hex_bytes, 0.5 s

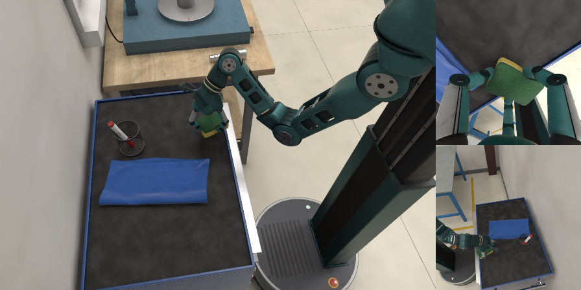R -28 856 680, 0 100 0, 87 0 49, 57, tips 0 -35 153, 33 19 153, -32 19 153. Camera 927, 0 82 57, 100 0 0

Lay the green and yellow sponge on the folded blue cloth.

7956E47877F67D783BB4B8007EB80180C80E7FB7F0802802
